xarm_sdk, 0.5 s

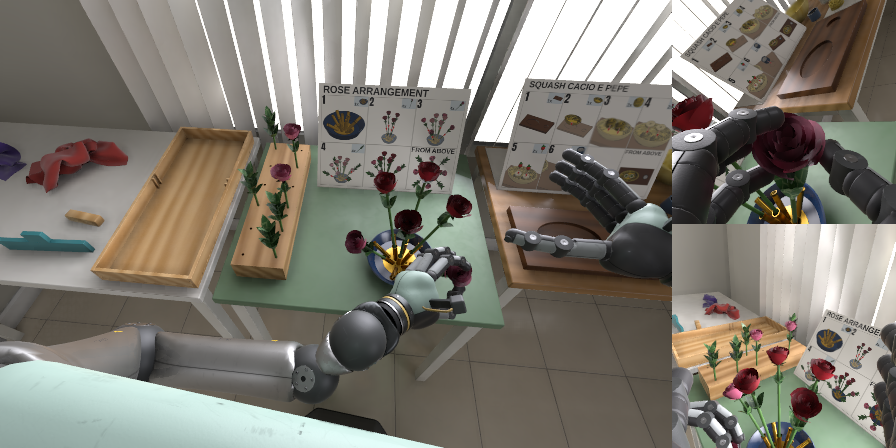R 461 -218 407, 54 84 -7, 84 -52 14, 126, tips 0 -75 145, 23 74 147, 0 74 147, -23 74 147. L 427 -142 235, 71 -65 -28, -63 -41 -66, 44, tips 0 32 145, 23 -9 147, 0 -30 146, -23 -13 146. Base. Camera 126 12 739, 59 11 -80, 18 -98 0
right.set_servo_cartesian([461.1, -217.8, 407.4, 116.9, -81.0, 120.9])
right.set_gripper_position(850)
right.move_thumb(0.0, -75.3, 145.1)
right.move_index(23.0, 73.6, 146.7)
right.move_middle(0.0, 73.6, 146.7)
right.move_ring(-23.0, 73.6, 146.7)
left.set_servo_cartesian([427.2, -142.4, 235.4, -112.8, -44.5, -115.7])
left.set_gripper_position(297)
left.move_thumb(0.0, 31.9, 144.9)
left.move_index(23.0, -9.2, 146.8)
left.move_middle(0.0, -29.9, 146.3)
left.move_ring(-23.0, -12.6, 146.2)
base.move(0.0, 0.0, 0.0)

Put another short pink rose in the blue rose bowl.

right.set_servo_cartesian([461.0, -217.8, 407.4, 116.8, -80.9, 121.0])
left.set_servo_cartesian([433.6, -140.6, 224.7, -112.1, -44.8, -116.4])
left.set_gripper_position(195)
left.move_thumb(0.0, 25.7, 143.8)
left.move_index(23.0, -7.3, 146.4)
left.move_middle(0.0, -25.0, 145.3)
left.move_ring(-23.0, -10.5, 145.5)
